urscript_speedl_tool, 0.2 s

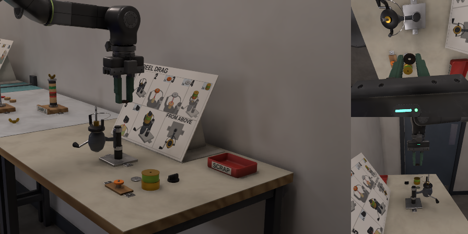R -145 253 1288, -1 100 0, 77 0 63, 26. Camera 469, 0 23 97, 100 -1 0

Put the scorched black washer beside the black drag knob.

speedl(in_tool([-0.164, 0.105, 0.081, 0.00, 0.00, 0.00]), a=5)
rq_move(204)
